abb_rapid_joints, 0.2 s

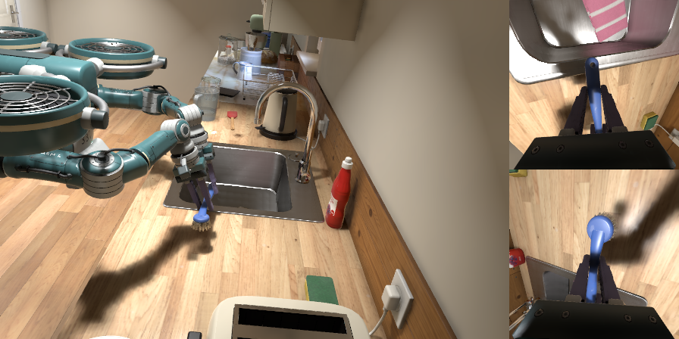R joints 84 10 -77 78 -119 90 154, 455 -24 998, 37 1 -93, -93 -2 -37, 16. L joints 84 27 -80 86 72 -81 -32, 454 81 989, 32 -14 -94, 95 2 32, 25. Torso joints 576. Camera 535 -920 1576, 4 89 -45, 99 1 11
T_ROB_R: MoveAbsJ [83.7,10.0,-77.5,78.1,-118.5,90.4,153.7], vmax, fine, tool0;
T_ROB_R: g_MoveTo 16.4;
T_ROB_L: MoveAbsJ [83.9,27.1,-79.5,86.3,72.3,-80.7,-31.8], vmax, fine, tool0;
T_ROB_L: g_MoveTo 24.8;
Set_torso [576.1];

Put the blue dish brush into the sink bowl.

T_ROB_R: MoveAbsJ [83.7,10.1,-77.5,78.4,-118.6,90.5,154.1], vmax, fine, tool0;
T_ROB_R: g_MoveTo 40.4;
T_ROB_L: MoveAbsJ [83.9,27.1,-79.5,86.2,72.2,-80.7,-31.8], vmax, fine, tool0;
T_ROB_L: g_MoveTo 0.2;
